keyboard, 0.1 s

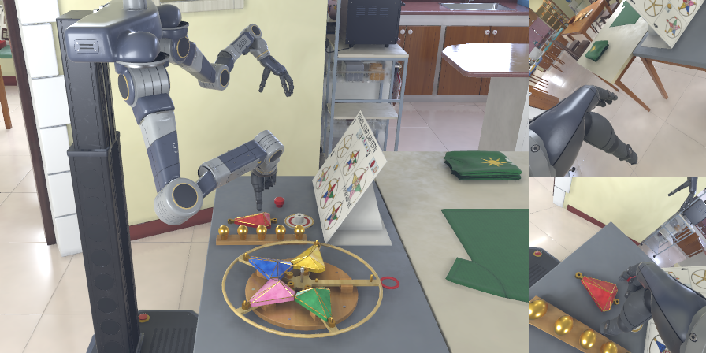R -14 765 1480, 0 100 0, -9 0 100, 59, tips 15 -3 124, 15 98 125, 6 43 74, -10 40 66, -22 39 60. L 43 652 2171, -1 100 0, -91 0 42, 96, tips 15 12 123, 21 -106 124, 4 -106 125, -13 -107 122, -28 -104 102. Base. Camera 1650, 0 43 91, 100 -1 0

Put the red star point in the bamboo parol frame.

R> a1 f7 w11 e1
